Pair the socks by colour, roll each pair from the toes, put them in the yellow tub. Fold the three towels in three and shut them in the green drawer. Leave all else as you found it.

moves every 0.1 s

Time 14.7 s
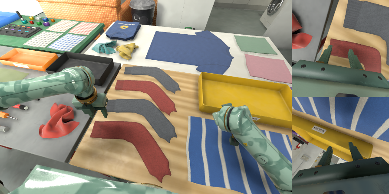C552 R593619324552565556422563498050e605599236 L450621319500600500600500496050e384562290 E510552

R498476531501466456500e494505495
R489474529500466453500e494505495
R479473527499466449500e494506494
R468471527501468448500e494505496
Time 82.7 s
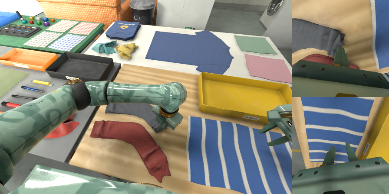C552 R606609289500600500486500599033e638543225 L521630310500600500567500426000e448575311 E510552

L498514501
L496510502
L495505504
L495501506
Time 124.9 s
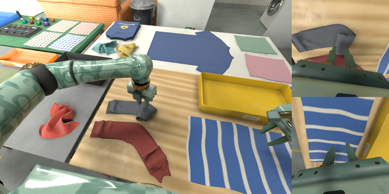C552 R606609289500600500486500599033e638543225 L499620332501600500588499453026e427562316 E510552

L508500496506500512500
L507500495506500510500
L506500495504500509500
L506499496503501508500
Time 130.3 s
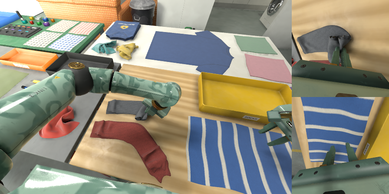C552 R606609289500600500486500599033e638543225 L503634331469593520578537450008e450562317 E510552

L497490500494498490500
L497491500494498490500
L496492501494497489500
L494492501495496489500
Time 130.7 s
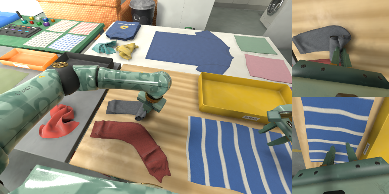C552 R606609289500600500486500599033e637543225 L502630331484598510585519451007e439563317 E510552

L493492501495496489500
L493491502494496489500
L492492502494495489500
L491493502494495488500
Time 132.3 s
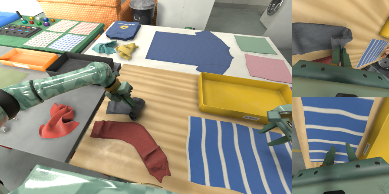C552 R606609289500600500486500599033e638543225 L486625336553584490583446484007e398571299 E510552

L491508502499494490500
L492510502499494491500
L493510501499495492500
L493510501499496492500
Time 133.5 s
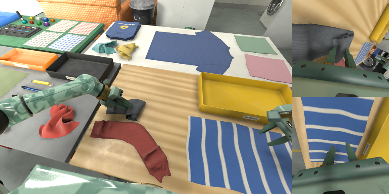C552 R606609289500600500486500599033e638543225 L482631337570571496571430495026e392576290 E510552

hold
hold
hold
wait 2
L493497500
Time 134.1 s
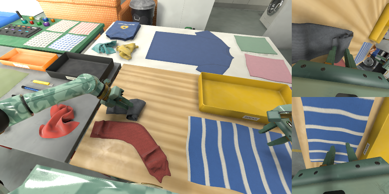C552 R606609289500600500486500599033e638543225 L482630337570571496571430495026e392576290 E510552

L487495501
L484493501
L485490500
L489488500
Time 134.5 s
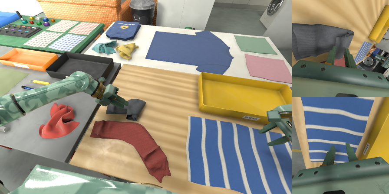C552 R606609289500600500486500599033e638543225 L476627337570571496571430495026e388573288 E510552

L494487500500500502500
L498486500500500507500
L501484500500500512500
L502485499501500516500
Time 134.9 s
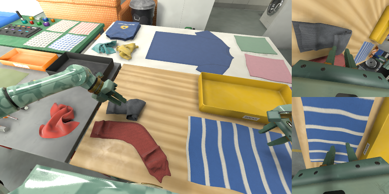C552 R606609289500600500486500599033e638543225 L474621337563578496578437495026e387569291 E510552

L503488499501500517500
L504493500501501516500
L504498500501501515500
L506500499501501515500
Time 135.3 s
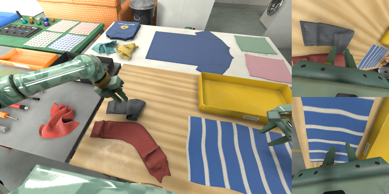C552 R606609289500600500486500599033e638543225 L476618337542591497591458493026e392564298 E510552

L508500499501501515500
L509500499501502516500
L509500498502502516500
L509499498502501515500
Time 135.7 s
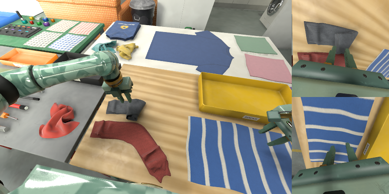C552 R606609289500600500486500599033e638543225 L479618337519598499598481490026e403562307 E510552

L510499499501501515500
L511499499501501515500
L511499499502502514500
L510499498501502513500
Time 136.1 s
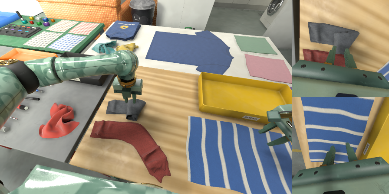C552 R606609289500600500486500599033e637543225 L484618336496600501599504488026e416558315 E510552

L509498498501501512500
L508498499501501510500
L508499499501501509500
L506499499501500507500
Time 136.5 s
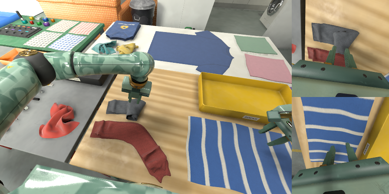C552 R606609289500600500486500599033e638543225 L488618336480598503597520486026e428554319 E510552

L504499499501500505500
hold
L501500500
hold
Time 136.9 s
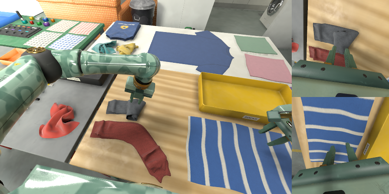C552 R606609289500600500486500599033e638543225 L489618336476597504596525487026e432553319 E510552

hold
L503504500501503503520
L506509501501506507500
L508513503502508510500
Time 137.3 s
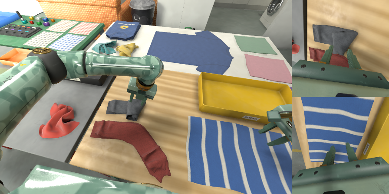C552 R606609289500600500486500599033e638543225 L490620336471595506594530483046e436554320 E510552

L509515503502508511500
L509515502502507510500
L508514502502507508500
L504512502502504504500
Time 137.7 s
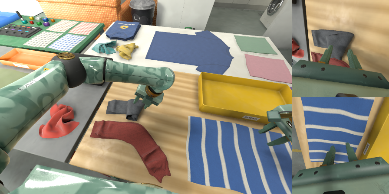C552 R606609289500600500486500599033e637543225 L494627338458590513586544473046e449557318 E510552

L501511501501502502500e505511496
L500510501e502511497
L499509500
L499509500
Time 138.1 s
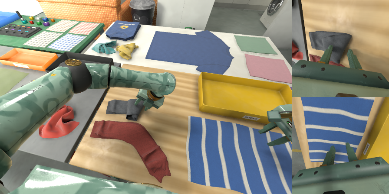C552 R606609289500600500486500599033e638543225 L495631338456589514584546472046e450561317 E510552

L498508500
L498508500
L498507500
L499505500
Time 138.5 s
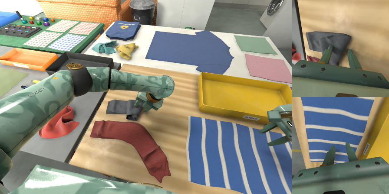C552 R606609289500600500486500599033e638543225 L494635338457589514584546472046e450563316 E510552

L498503500
hold
hold
hold
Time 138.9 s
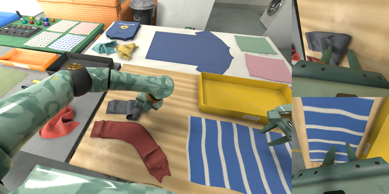C552 R606609289500600500486500599033e638543225 L494635338457589514585545472046e450564316 E510552

L496503501500500501486
L494502501
hold
L498499500501500500500
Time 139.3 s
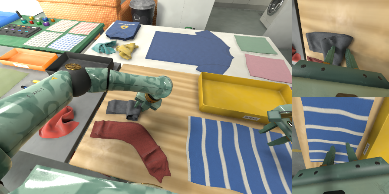C552 R606609289500600500486500599033e638543225 L492635338456589514584546472032e449564316 E510552

L500499500
L500500500
hold
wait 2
L498500500500500500490
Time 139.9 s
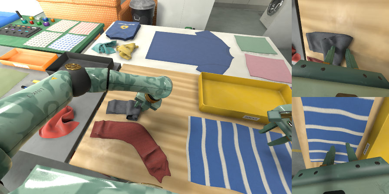C552 R606609289500600500486500599033e638543225 L492635339456589515584546473032e449564316 E510552

L496500501500500500490
L496500501500500500496
hold
hold
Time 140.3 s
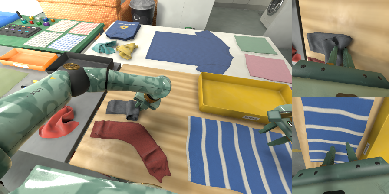C552 R606609289500600500486500599033e638543225 L491635339456589515584546473018e448564316 E510552

hold
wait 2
L498500500500500500491
L496500501500500500491
L496500501500500500495
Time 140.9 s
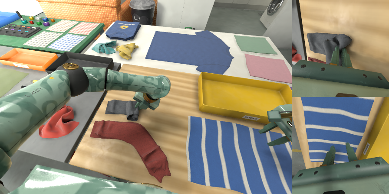C552 R606609289500600500486500599033e638543225 L490635339456589515584546473006e447564317 E510552

L498500500500500500495
hold
hold
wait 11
L499497500499500497500
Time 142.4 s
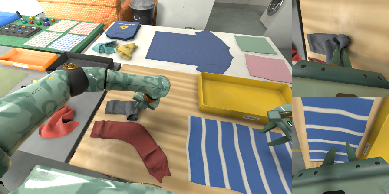C552 R606609289500600500486500599033e638543225 L490635339457589514585546472006e447563317 E510552

L498493500498499493500
L497491500497499491500
L496489500497499489500
L496489500497499488500
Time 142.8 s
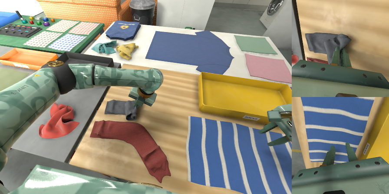C552 R606609289500600500486500599033e638543225 L489631339470595510591531472006e438562317 E510552

L496490501497499488500
L495490501496498488500
L493490500496497488500
L491491500497497487500
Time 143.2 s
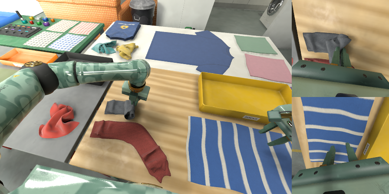C552 R606609289500600500486500599033e638543225 L486627340488599504596513473006e426561316 E510552

L490491500497497487500
L490491500496497486500
L489493500496497486500
L489496500497497486500
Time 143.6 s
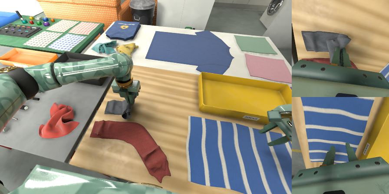C552 R606609289500600500486500599033e638543225 L482623340509600499597491478006e412562312 E510552

L489497500497496486500
L487498500497496486500
L487499501497496485500
L486500501498496485500
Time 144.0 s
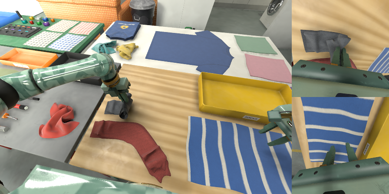C552 R606609289500600500486500599033e638543225 L476623340531595495594469485006e400564304 E510552

L486500500498496486500
L488500500498496488500
L489501500499496488500
L489503500499497489500
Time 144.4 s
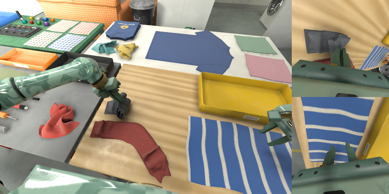C552 R606609289500600500486500599033e638543225 L471623341548588496587452491006e391566296 E510552

L490505500499497490500
L490508501499497490500
L490510501500497490500
L492511500500497491500
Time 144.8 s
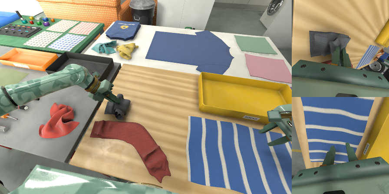C552 R606609289500600500486500599033e638543225 L467627341561579497579439495006e386568290 E510552

L493511500499498493500
L495509500499498495500
L497506500500498496500
L498504499
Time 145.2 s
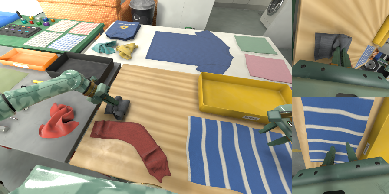C552 R606609289500600500486500599033e638543225 L465631341566575498575434497006e385571287 E510552

L499501499
hold
hold
L504497500500500500520
L507494500
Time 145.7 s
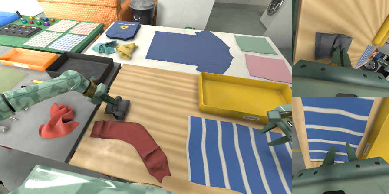C552 R606609289500600500486500599033e638543225 L465630341566575498575434497009e385571287 E510552

L505495499
hold
L500499500
hold
hold
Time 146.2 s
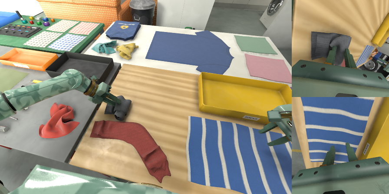C552 R606609289500600500486500599033e638543225 L467629341566575498575434497026e385570287 E510552

hold
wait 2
L493497500
L486495500
L484492500
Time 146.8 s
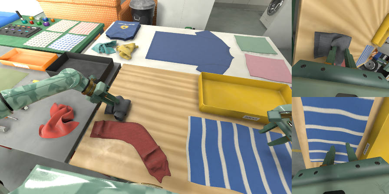C552 R606609289500600500486500599033e638543225 L464628341566575498575434498026e384569286 E510552

L484490500
L489489500
L495488500500501502500
L499485500500501507500
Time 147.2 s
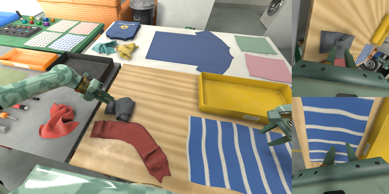C552 R606609289500600500486500599033e638543225 L459623341565576498576435497026e381566285 E510552

L501484499500500513500
L502485499500500516500
L503488499500500517500
L504493500500500516500
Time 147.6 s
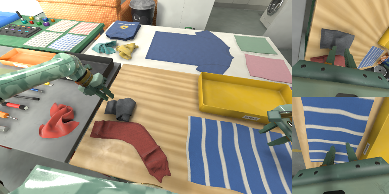C552 R606609289500600500486500599033e638543225 L459617341547588499588453497026e383561290 E510552

L505496500501501515500
L506498499501502515500
L508498499501502515500
L509498499501502515500
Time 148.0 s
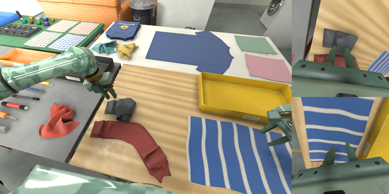C552 R606609289500600500486500599033e638543225 L462616341525597500597475494026e390560298 E510552

L510498499500502515500
L510498499500502514500
L510498499501502513500
L509498499501501511500
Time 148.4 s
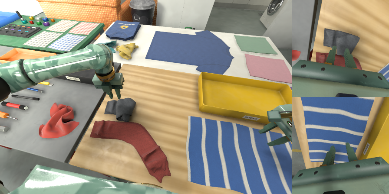C552 R606609289500600500486500599033e638543225 L466615341504600500600496491026e400557307 E510552

L508498499501501510500
L506499500501501508500
L505500500500501505500
L503499499
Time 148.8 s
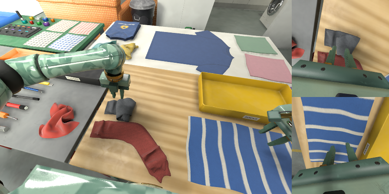C552 R606609289500600500486500599033e638543225 L469615341492600501599508490026e407556311 E510552

L501499499500500501500
hold
hold
L504503497501501504532
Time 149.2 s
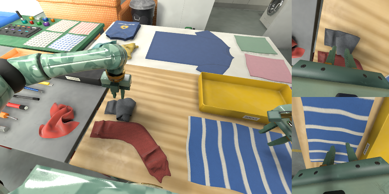C552 R606609289500600500486500599033e638543225 L470615341491600501599509490026e408555312 E510552

L509507493501502508500
L513509491501502511500
L514509491501502512500
L514510490502502513500
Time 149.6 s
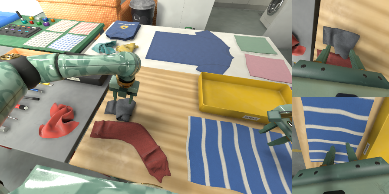C552 R606609289500600500486500599033e638543225 L474618338478597503597522487058e419555316 E510552

L513510490502502513500
L512510491502502511500
L511510492501502510500
L508510494501502507500
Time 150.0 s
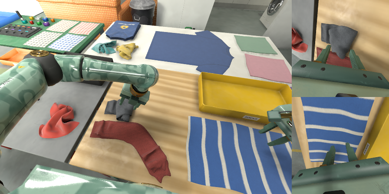C552 R606609289500600500486500599033e638543225 L480624333458591507589542485058e433555319 E510552

L505510496501501504500
L502510498e506510498
L499509499e501510497
L498509500500500500500e499509497
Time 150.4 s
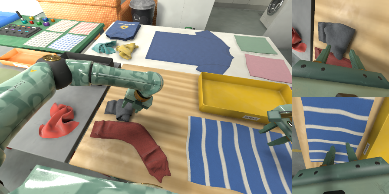C552 R606609289500600500486500599033e638543225 L481628332455589508588546485058e437558318 E510552

L498509500
L498510500
L497509500
L497508500
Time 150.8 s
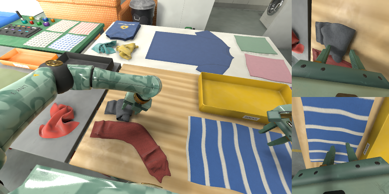C552 R606609289500600500486500599033e638543225 L480633333455589508588546485058e437562317 E510552

L498506500
L498504500
L498503500
L498503500
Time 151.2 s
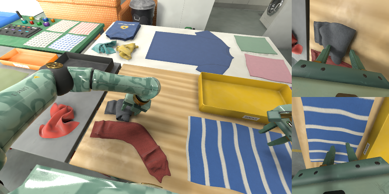C552 R606609289500600500486500599033e637543225 L480634333455589508588545485058e436563317 E510552

hold
hold
L497503500500500501486
L495503500
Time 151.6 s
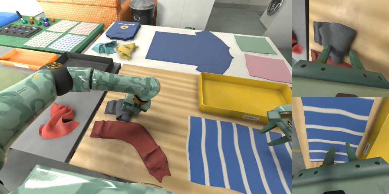C552 R606609289500600500486500599033e637543225 L479635333455589508588545484044e436563317 E510552

hold
hold
hold
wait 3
L497501500500500500490
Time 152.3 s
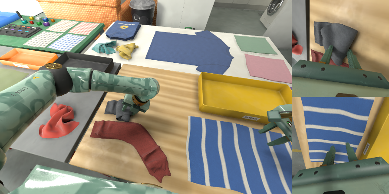C552 R606609289500600500486500599033e638543225 L479635333455589508588546484044e435563317 E510552

L496501501500500500490
L496501500500500500490
L499500500500500500496
hold
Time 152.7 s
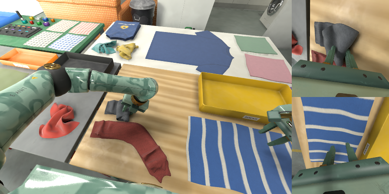C552 R606609289500600500486500599033e638543225 L478635333455589508588546485030e434564316 E510552

hold
hold
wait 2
L500500500500500500486
L498500500
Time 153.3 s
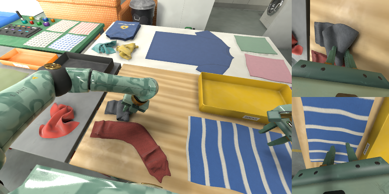C552 R606609289500600500486500599033e638543225 L478635333455589508588546484017e435564317 E510552

L497500500
L497500500
hold
hold
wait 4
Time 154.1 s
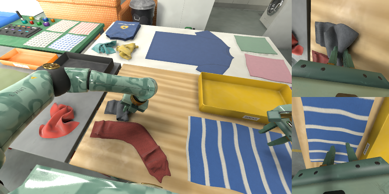C552 R606609289500600500486500599033e638543225 L477635333455589508588546484017e434563317 E510552

L498501500500500500491
L497501500500500500491
L497501499500500500494
L498501499500500500494
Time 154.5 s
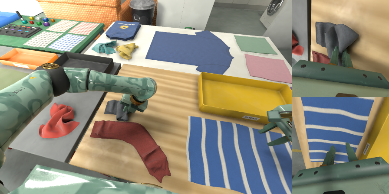C552 R606609289500600500486500599033e638543225 L476635333455589508588546485012e433563317 E510552

L499501500500500500494
hold
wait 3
L499500499499500497500
L498499499499500493500
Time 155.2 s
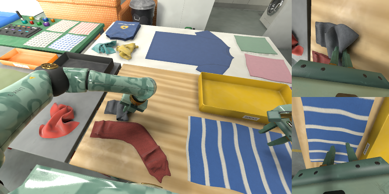C552 R606609289500600500486500599033e637543225 L476635333457590508588544484011e432563316 E510552

L497497500499500491500
L498496501498500489500
L498496500497500487500
L498496500498500487500
